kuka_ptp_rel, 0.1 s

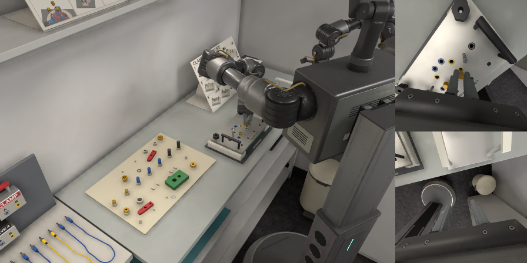R joints 108 37 -116 127 -70 3 -33, 427 -253 200, 0 0 -100, 50 -87 0, 44. L joints 88 10 -111 99 -69 -5 -32, 472 82 85, 0 0 -100, -50 -86 0, 13. Torso joints 854. Base. Camera -552 832 1043, 70 -33 -63, -43 -90 0

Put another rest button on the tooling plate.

R: PTP_REL {A1 0.00, A2 0.05, A3 -0.01, A4 0.03, A5 0.01, A6 -0.02, A7 -0.02}
L: PTP_REL {A1 -0.39, A2 -0.09, A3 -0.19, A4 -0.40, A5 0.23, A6 -0.28, A7 -0.29}
L: GRIP(0.0)
